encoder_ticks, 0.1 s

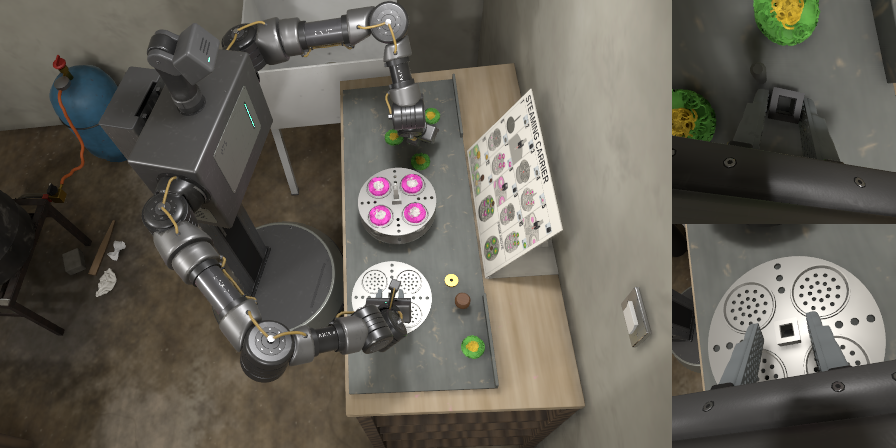R joints 85 41 -111 83 -40 37 -141, 544 -202 67, -15 69 -71, 98 21 0, 43. L joints 98 20 -137 98 -70 -10 65, 524 342 25, 10 44 -89, 98 -21 0, 30. Torso joints 730. Camera 744 -729 1506, -24 43 -87, 96 26 -14
3017,2518,789,2988,1597,2471,441,43,3162,2275,492,3161,1253,1935,2787,30,730

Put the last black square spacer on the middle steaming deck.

3017,2518,789,2988,1597,2471,441,43,3162,2275,492,3160,1254,1935,2786,15,730
